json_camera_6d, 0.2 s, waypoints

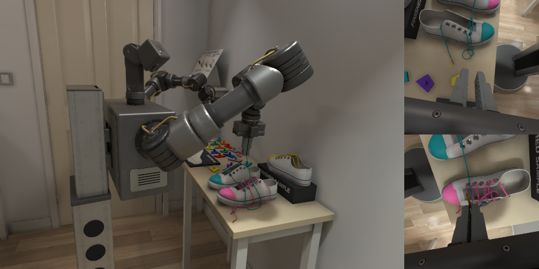R 166 68 981, -8 94 32, 95 -3 32, 2. L 51 -22 1276, 13 93 -35, -96 3 -27, 12. Base. Camera 507, 4 -97 -25
{"right": {"position": [0.166, 0.068, 0.981], "rotation": [-0.306, -0.329, 0.893, 0.949, -0.025, 0.315], "gripper": 0.002}, "left": {"position": [0.051, -0.022, 1.276], "rotation": [0.238, -0.368, -0.899, -0.963, 0.033, -0.268], "gripper": 0.012}, "base": [0.000, 0.000, 0.000]}

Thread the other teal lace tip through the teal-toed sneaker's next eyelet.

{"right": {"position": [0.155, 0.112, 1.039], "rotation": [-0.280, -0.127, 0.952, 0.960, -0.031, 0.279], "gripper": 0.001}, "left": {"position": [0.051, -0.022, 1.276], "rotation": [0.237, -0.369, -0.899, -0.963, 0.033, -0.268], "gripper": 0.012}, "base": [0.000, 0.000, 0.000]}
